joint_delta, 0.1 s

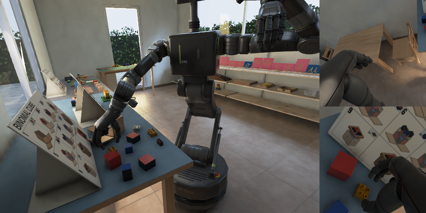R joints 64 14 -56 60 19 -77 64, 670 -156 791, -1 0 -100, 89 -45 -1, 46, tips 15 16 124, 24 77 125, 6 77 125, -10 40 66, -21 39 59. L joints 87 77 -38 124 86 -102 42, 377 342 1127, 0 0 -100, -100 0 0, 96, tips 15 12 123, 21 -106 124, 4 -106 125, -13 -107 122, -28 -104 102. Torso joints 253. Base. Camera 1079 309 1146, -82 -45 -34, -46 89 -6

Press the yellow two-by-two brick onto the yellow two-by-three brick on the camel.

R489495497492491513508499t500500500i500501500r500500500l500500500 B500500500
